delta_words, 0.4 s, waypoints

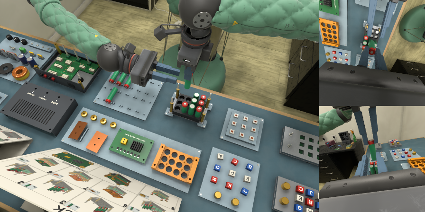R 37 542 431, 94 4 -32, -32 -5 -95, 23. L 78 506 414, 0 100 -1, 37 1 93, 17. Base. Camera 698, -1 86 52, 100 1 0

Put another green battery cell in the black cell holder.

R left 32 down 4 away 12 tipnear 5 ccw 8 tipleft 11 L right 5 down 9 near 3 tipaway 1 close 17 B500500499
